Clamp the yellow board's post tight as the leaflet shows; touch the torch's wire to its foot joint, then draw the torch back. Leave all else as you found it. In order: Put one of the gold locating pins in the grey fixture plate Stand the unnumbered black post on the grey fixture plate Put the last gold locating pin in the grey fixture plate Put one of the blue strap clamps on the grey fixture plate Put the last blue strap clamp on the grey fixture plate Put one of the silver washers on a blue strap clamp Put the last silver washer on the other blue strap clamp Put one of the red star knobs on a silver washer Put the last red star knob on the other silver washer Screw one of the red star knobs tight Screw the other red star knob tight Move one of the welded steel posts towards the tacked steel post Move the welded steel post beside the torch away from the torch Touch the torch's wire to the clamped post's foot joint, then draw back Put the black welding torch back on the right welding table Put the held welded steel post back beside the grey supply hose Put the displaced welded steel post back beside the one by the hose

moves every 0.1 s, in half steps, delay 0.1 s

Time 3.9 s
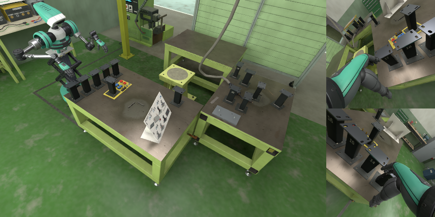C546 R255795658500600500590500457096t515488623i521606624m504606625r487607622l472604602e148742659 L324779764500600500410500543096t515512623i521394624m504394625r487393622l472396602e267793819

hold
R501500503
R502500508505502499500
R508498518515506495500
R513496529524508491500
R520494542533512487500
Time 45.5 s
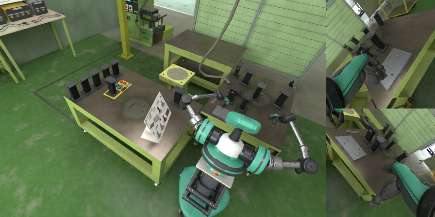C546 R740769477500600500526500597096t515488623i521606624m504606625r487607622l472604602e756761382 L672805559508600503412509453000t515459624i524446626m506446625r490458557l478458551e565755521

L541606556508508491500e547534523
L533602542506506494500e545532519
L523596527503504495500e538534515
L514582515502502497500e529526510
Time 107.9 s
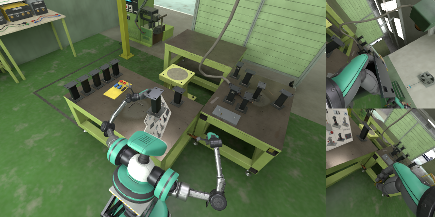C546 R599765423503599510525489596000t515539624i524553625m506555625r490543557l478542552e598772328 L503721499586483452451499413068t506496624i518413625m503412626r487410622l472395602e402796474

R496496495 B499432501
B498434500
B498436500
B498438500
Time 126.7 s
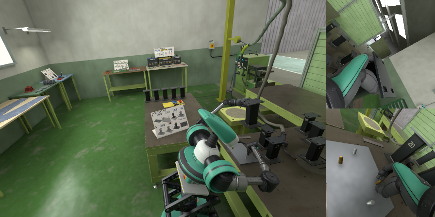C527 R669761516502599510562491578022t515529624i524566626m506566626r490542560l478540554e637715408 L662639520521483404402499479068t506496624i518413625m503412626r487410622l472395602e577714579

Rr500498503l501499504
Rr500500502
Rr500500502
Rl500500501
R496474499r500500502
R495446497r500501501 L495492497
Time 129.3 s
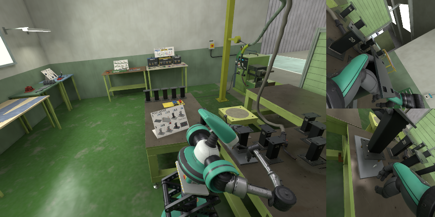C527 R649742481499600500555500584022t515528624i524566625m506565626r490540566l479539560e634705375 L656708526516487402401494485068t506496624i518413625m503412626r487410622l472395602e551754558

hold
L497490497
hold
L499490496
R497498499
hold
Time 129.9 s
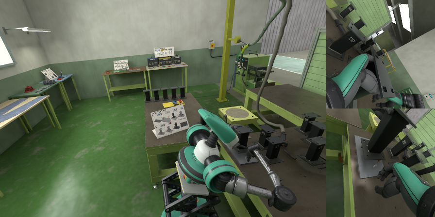C527 R649742481499600500555500584022t515528624i524566625m506565626r490540566l479539560e634705375 L657707525515487402401494485068t506496624i518413625m503412626r487410622l472395602e551754558

hold
hold
L497490497503500501500
L496494495505500503500
L498498494
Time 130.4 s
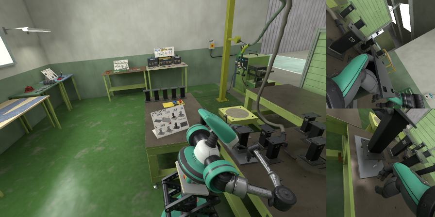C527 R649742481499600500555500584022t515528624i524566625m506565626r490540566l479539560e634706375 L657708525515488402401494485068t506496624i518413625m503412626r487410622l472395602e551754558

L496500495
L497502497
L495502497
L497502497
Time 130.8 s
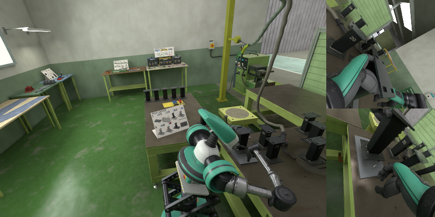C527 R649742481499600500555500584022t515528624i524566625m506565626r490540566l479539560e634706375 L657710525516489402401493485068t506496624i518413625m503411626r487410622l472395602e550754558

L497500497
L497500497
L497502499
L497502499
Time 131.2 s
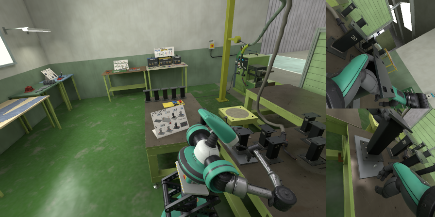C527 R649742481499600500555500584022t515528624i524566625m506565626r490540566l479539560e634706375 L657712525516489402401493485068t506496624i518413625m503412626r487410622l472395602e550755557

L497502499
L497502497
L497502497
L495502497
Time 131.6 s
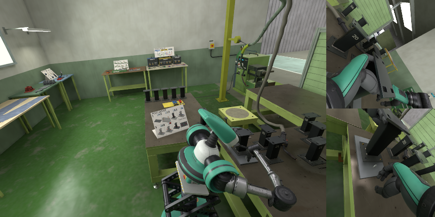C527 R649742481499600500555500584022t515528624i524566625m506565626r490540566l479539560e634706375 L657715525515489402401493485068t506496624i518413625m503412626r487410622l472395602e549755556

L495502497
L497502497
L497502497
L497502497
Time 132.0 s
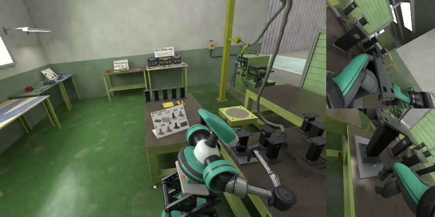C527 R649742481499600500555500584022t515528624i524566625m506565626r490540566l479539560e634706375 L657717525516489402401493485068t506496624i518413625m503411626r487410622l472395602e549756555

L496502499
L496500499
L495502497
L497504497
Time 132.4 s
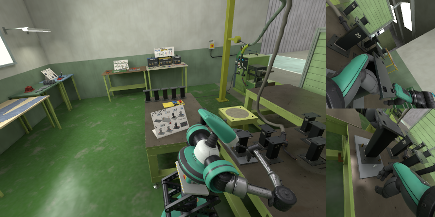C527 R649742481499600500555500584022t515528624i524566625m506565626r490540566l479539560e634706375 L657719525516489402401493485068t506496624i518413625m503411626r487410622l472395602e548757554

L497504497
hold
L499492496
Lt507459494r500505500
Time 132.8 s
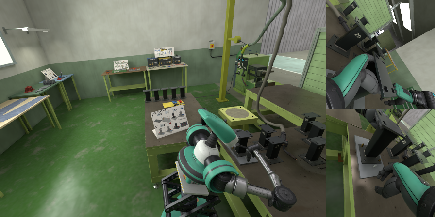C527 R649742481499600500555500584022t515528624i524566625m506565626r490540566l479539560e634706375 L657719525515489402401494485069t508496624i519413625m504412626r488410622l473396602e548757553

L497492497
L497492497
hold
hold
R502476474502506499500 L497504497500500500500t506473498i501515499m500508499r500503500l500501501
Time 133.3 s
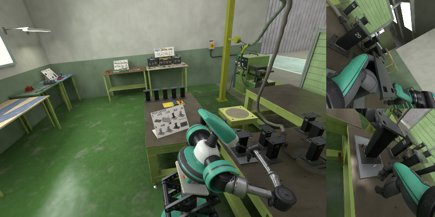C527 R649742481499600500555500584022t515528624i524566625m506565626r490540566l479539560e634706375 L657719525515489402401493485068t507496624i519413625m504411626r488410622l472395602e548757554

R510452446501512497500 L497506497t501494500i500504500m500502500r500501500l500501500
R518428422503518497500 L496506495t499501500i500499500m500499500r500499500l500501500
R522420413501520497500 Lt499501500i500499500m500498500r500498500l499500500
R524416408501522497500 Lt499501500i500498500m500498500r500497500l499499500
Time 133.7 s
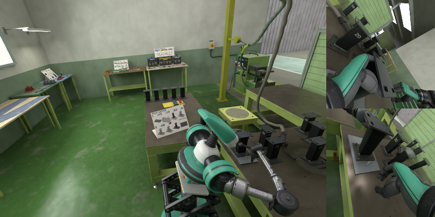C527 R652732470501600502562498578022t515528624i524566625m506565626r490540566l479539560e631703368 L657720525516489402401495485072t508499624i519412625m504410626r488409622l473395601e548757553

R524414406501520497500e458462436 L496504501t499501500i500498500m500497500r500497500
R526412407503520497500e455462441 L495504523t502506500i500493500m500494500r500494500l499501501
R527410409503522497500 L494502551t505510500i501486500m500489500r500491500l499503502
R525410410501522497500 L490500571501500502500t506512499i502485498m500487500r500488500l499502501
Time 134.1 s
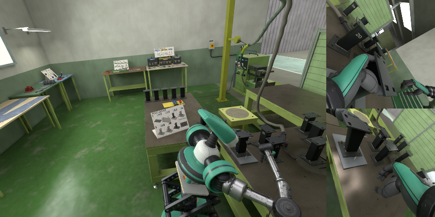C527 R658713449504600504574494567022t515528624i524566625m506565626r490540566l479539560e621695352 L656720529515489402401494485086t509505624i519403625m504403626r488402622l472395602e548757554

R524410408501522497500 L488498578503502501500t505508500i502491499
R525412405501522497500 L490488579512504498500t504504500
R526416407501522497500 L495476575527504493500
R527422415501520497500 L502462556547508489500
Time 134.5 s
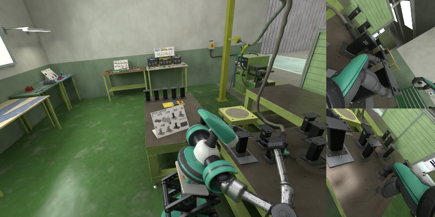C527 R663698433506600504582492556022t515528624i524566625m506565626r490540566l479539560e614691346 L654719543514494401401495487096t514512623i521394624m504394626r488394622l472399604e550754557

R524428427501518497500e479476488 L506454530561512486500
R517444442501514497500 L506444504569514486500
R511458456501510497500 L502438487571512487500
R504480475 L498430469573512486500
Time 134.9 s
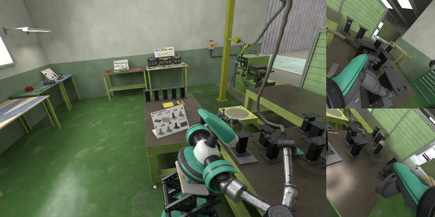C527 R667684418509599505588490546022t515528624i524566625m506565626r490540566l479539560e609687343 L655710548507540408400509497096t515512623i521394624m504394626r488394622l472399604e558737572

R501490491 L494426456571512487500
L493426447570512487500e513388546
L492432444566510489500e507376540
L494442449558508489500e505388528
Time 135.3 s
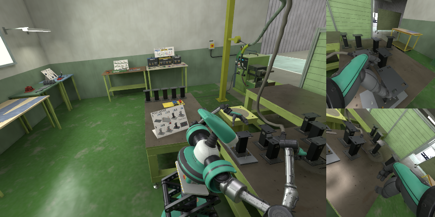C527 R667683417509599505588490546022t515528624i524566625m506565626r490540566l479539560e609687343 L654699541504574433402515510096t515512623i521394624m504394626r488394622l472399604e561722580

L496456455548504493500
L500462456542502494500
L504464448545502496500
L505460437551500496500
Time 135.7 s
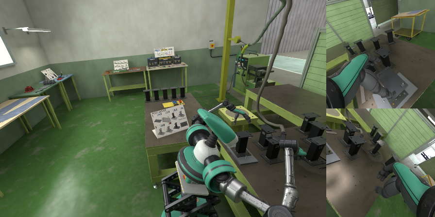C527 R667683417509599505588490546022t515528624i524566625m506565626r490540566l479539560e609687343 L653691533506592462403514518096t515512623i521394624m504394626r488394622l472399604e567706582

L503460434553500493500
L503468444544500494500
L501480464528500497500
L499490484
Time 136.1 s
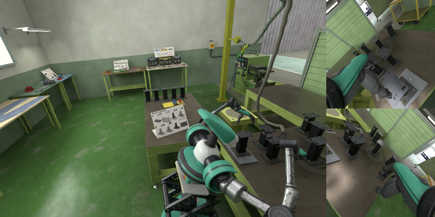C527 R667683417509599505588490546022t515528624i524566625m506565626r490540566l479539560e609687343 L654684522510599496403510523096t515512623i521394624m504394626r488394622l472399604e589700575

L499496496504500499500
hold
hold
hold
hold
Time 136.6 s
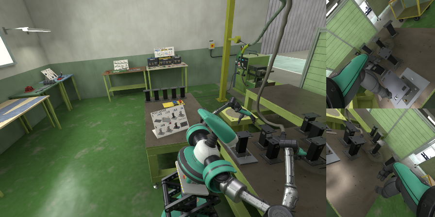C527 R667683417509599505588490546022t515528624i524566625m506565626r490540566l479539560e609687343 L654684522510599498403510523096t515512623i521394624m504394626r488394622l472398604e590699574

R500500500 L500500500
R503500501 L503502501
hold
R501500502
hold
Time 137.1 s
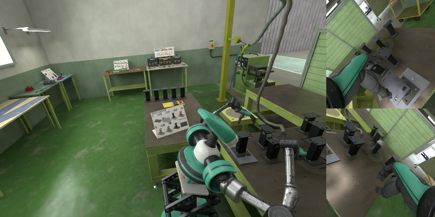C527 R668684418509599505588490546022t515528624i524566625m506565626r490540566l479539560e609687343 L655684522510599498403510523096t515512623i521394624m504394626r488394622l472398604e590700574

hold
hold
hold
hold
L498500501
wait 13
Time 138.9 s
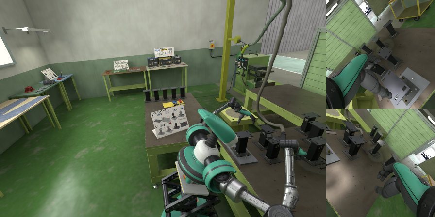C527 R668684418509599505588490546022t515528624i524566625m506565626r490540566l479539560e609687343 L655684522510599498403510523096t515512623i521394624m504394626r488394622l472397603e589700575

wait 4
Li499500500m500510500r499504501
Li497500500m500537491r499528499l501514505
Li495500500m501555468r501560477l505545501
Li495501500m502548455r503559451l507562477
Lm502525464r502534448l505547453
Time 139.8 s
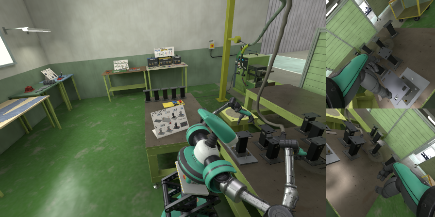C527 R668684418509599505588490546022t515528624i524566625m506565626r490540566l479539560e609687343 L655684522510599498403510523075t515512623i516395624m505449596r489452600l477444604e589700575

Lm501507483l501517458
Li500499500m500502493r500500489l500500477
Lm500500494r500499497l501500495
Lr501500498l501500498
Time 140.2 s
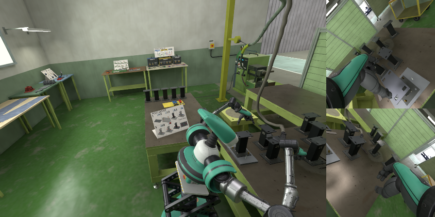C527 R668684418509599505588490546022t515528624i524566625m506565626r490540566l479539560e609687343 L655684522510599498403510523071t515512623i515395624m506456578r490460567l478461562e589700575

Ll501500498
Ll500500498
Ll500500499
Rt500495501i500507501m500496497
Rt500482503i498520503m499483484
Rt500469501i496530501m499477465
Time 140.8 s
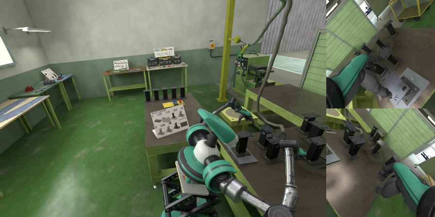C527 R668684418509599505588490546023t515528624i524567626m506564625r490540566l479539560e609687343 L655684522510599498403510523071t515512623i515396624m506456574r490460566l479461560e589700575

Rt500467498i492531497m500483460
Rt500476496i494521495m501497469
Ri496510497m501501483
hold
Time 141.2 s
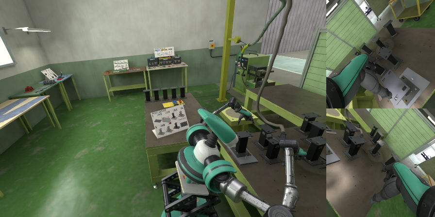C527 R668684418509599505588490546065t515493624i517603625m505542582r490540566l479539560e609687343 L655684522510599498403510523071t515512623i515396624m506456574r490460566l479461560e589700575

hold
Rm500500499
Rm500500499
hold
L500498500
R497496499 L500496500
Re510510505 L498496501e514506497
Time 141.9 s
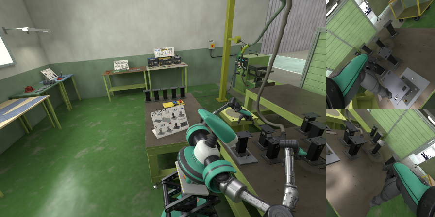C527 R668684418509599505588490546071t515488623i516605624m506543574r490540566l479539560e609687343 L655684522510599497403510523071t515512623i515396624m506456574r490460566l479461560e590699574

Re520520510 Le523514494
Re528530514 L500502500e533524491
R503496501e526524515 L502496499e533518491
R500500500e523522511 L499500498e527516493
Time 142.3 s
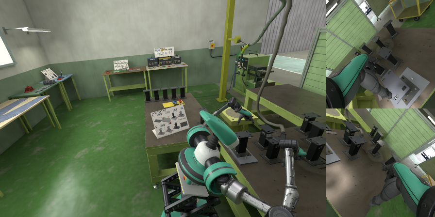C527 R668683418509599505588490546071t515488623i516605624m506543574r490540566l479539560e613692345 L655684522510599497403510523071t515512623i515396624m506456574r490460566l479461560e595703573

Re515514508 L498500501e516512497
hold
hold
hold
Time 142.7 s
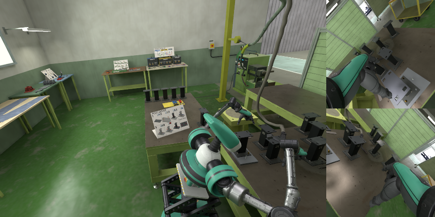C527 R668683418509599505588490546071t515488623i516605624m506543574r490540566l479539560e615694346 L655684522510599497403510523071t515512623i515396624m506456574r490460566l479461560e597704573

hold
hold
hold
hold
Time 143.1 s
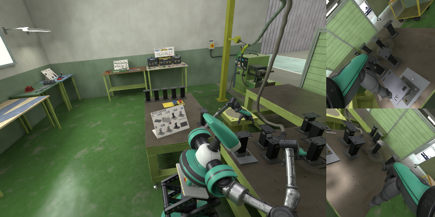C527 R668683418509599505588490546071t515488623i516605624m506543574r490540566l479539560e615694346 L655684522510599497403510523071t515512623i515396624m506456574r490460566l479461560e597704573

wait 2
B498500500
B493501500
B486502500
B479503500
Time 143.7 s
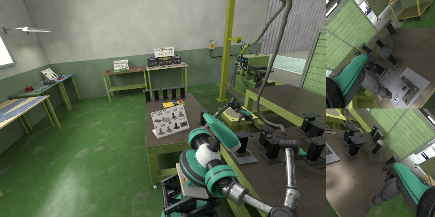C527 R667684417509600505588490546071t515488623i516605624m506543574r490540566l479539560e612694346 L654685522510599498403510523071t515512623i515396624m506456574r490460566l479461560e594704573

B473504500
B466505500
B460505500
B454506500
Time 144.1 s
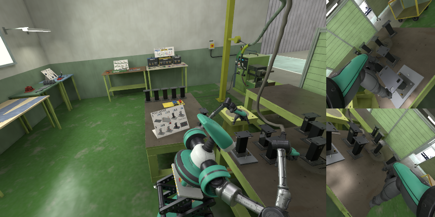C527 R655684418509600505588490546071t515488623i516605624m506543574r490540566l479539560e599694346 L642685522510599497403510523071t515512623i515396624m506456574r490460566l479461560e581704573

B448507500
B443508500
B438508501
B434509501
